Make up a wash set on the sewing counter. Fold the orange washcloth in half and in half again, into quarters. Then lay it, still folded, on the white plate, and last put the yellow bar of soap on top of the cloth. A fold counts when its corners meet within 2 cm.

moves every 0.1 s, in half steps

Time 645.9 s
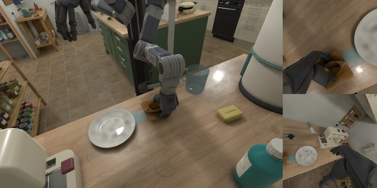C541 R447531373500600500466500406096t515488623i521606624m504606625r487607622l472604602e474533449 L505613357468571563468429563036t515479624i523426624m506428623r490460566l478460559e496573415

Lt500490498i500501501m500499501r500500498l501500499
Lt501484497i500505501m500503500r500500497l501500497
Lt501485497i500506500m500504500
Lt501493499i500503500r500500497
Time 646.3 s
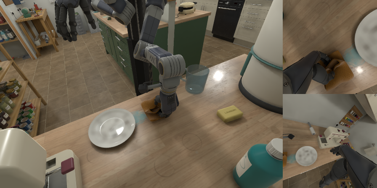C541 R447531373500600500466500406096t515488623i521606624m504606625r487607622l472604602e474533449 L506613357468571563468430563019t516466622i523430625m506433623r490460563l479460556e496573415

Lt500499500i500502500r500500497l501499498
Lt500503501m500499501l501499498
Lt500504501i500500501r500500497l500500498
Lm501498501r500499498l500500498
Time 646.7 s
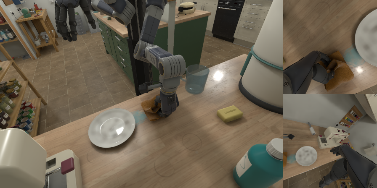C541 R447531373500600500466500406096t515488623i521606624m504606625r487607622l472604602e474533449 L506613357468571563468429563018t516466623i523432625m506434623r490460560l479460554e496573415

Lt500503501m501498501l499500500
Li501499500r500499501l500500501
L499500504m500497502
L499494504t499506501i501495500m500493502r500500502l501501502
L499488504t499515501i500488500m500486501r500501504l501501504
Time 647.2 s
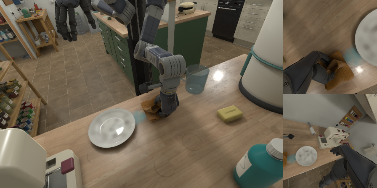C541 R447531373500600500466500406096t515488623i521606624m504606625r487607622l472604602e474533449 L506613357468571563468429563023t515470624i524431625m506433625r490459561l478460555e496573415

L499488502t500520501i500485501m500483501r500501505
L501490498t500516500i500488500m500485500l500500504
L501492496i500492500m500489500l500500502
L501494496i500494500m500491500
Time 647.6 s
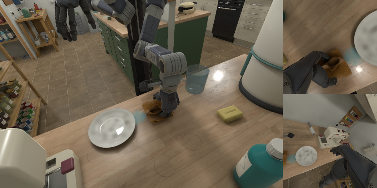C541 R447531373500600500466500406096t515488623i521606624m504606625r487607622l472604602e474533449 L506611357468571563468429563057t515489624i524417625m506417625r490460566l479461559e496572414

L501494496t500502500i500496500
L504492495
L505492491i500498499
L506492487i500500499m500498500
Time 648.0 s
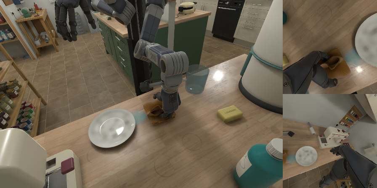C541 R447531373500600500466500406096t515488623i521606624m504606625r487607622l472604602e474533449 L507610355468570564468429563063t515491624i524413625m506412625r490460566l479461559e496570412

L507490483i500502500m500499500
L508486480498500499500m500502500
L509478478492500498500m500504500
L509472478485500493500i500501500
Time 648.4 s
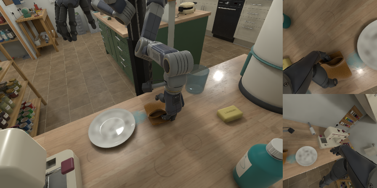C541 R447531373500600500466500406096t515488623i521606624m504606625r487607622l472604602e474533449 L509607350469572562468430564062t515491624i524415625m506413625r490460566l479461559e498567409

L508464481482500490500
L506462487484500491500m500501500
L504466495483500493500
L501474498485500493500
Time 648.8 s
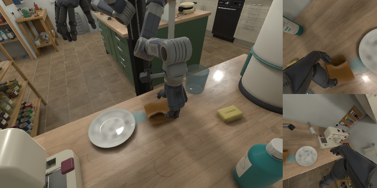C541 R447531373500600500466500406096t515488623i521606624m504606625r487607622l472604602e474533449 L511600346473581552464441573060t515491624i524415625m506415625r490460566l479461559e497567409

L499486502491500495500
hold
L499498504
hold
L495500503498500499500t500505500i500495500m500495500
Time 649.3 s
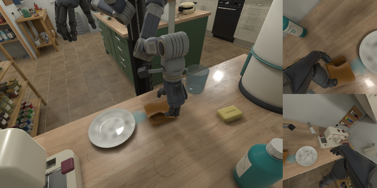C541 R447531373500600500466500406096t515488623i521606624m504606625r487607622l472604602e474533449 L511598345475584549463445575060t515491624i524416625m506415625r490460566l479461559e496568410

L484506506489506495500t500512500i500488500m500488500
L472510510480510490500
L467514513476512489500
L467516511476514491500
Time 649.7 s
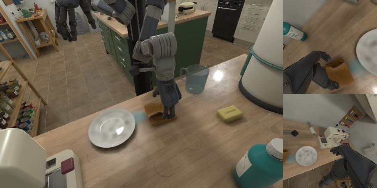C541 R447531373500600500466500406096t515488623i521606624m504606625r487607622l472604602e474533449 L506601346483590539465457583083t515502625i524404625m506404625r490460566l479461559e493574418

L470518510478514491500
L474520511480510492500
L483526509481508492500
L487530509485506495500
